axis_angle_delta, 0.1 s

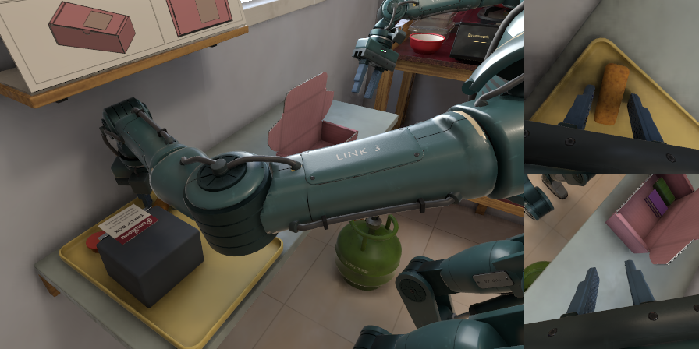R 448 -215 120, -3 53 -85, 47 76 46, 36. L 590 346 25, 12 -17 -98, -82 -57 0, 45. Base. Camera 68 621 475, 54 -61 -58, -76 -65 -2

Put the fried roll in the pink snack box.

right position: 0.0 0.0 0.0
left position: 0.1 0.0 -0.1; rotation: 0.70 0.69 -0.18 0.3; gripper: 4.3
